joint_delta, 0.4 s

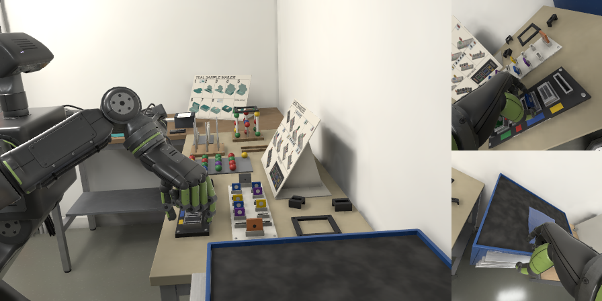R joints 105 72 -80 104 -109 89 -130, 492 -400 241, 0 1 -100, 93 -36 0, 36, tips 15 12 124, 15 81 125, 7 44 74, -10 40 66, -21 39 60. L joints 80 34 -89 120 44 -87 86, 459 74 47, 0 0 -100, -100 1 0, 23, tips 15 -20 124, 15 -73 125, 7 -44 66, -10 -42 58, -22 -40 52. Torso joints 384. Base. Camera 557 -1056 558, 1 96 -29, 100 -3 -6

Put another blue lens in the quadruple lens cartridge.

R500501500501500499500501t500500500i500500500m500500499r500500500l500500500 L548494533434567514432502t500502500i500497500m499501507r500501506l501501507 B500500500
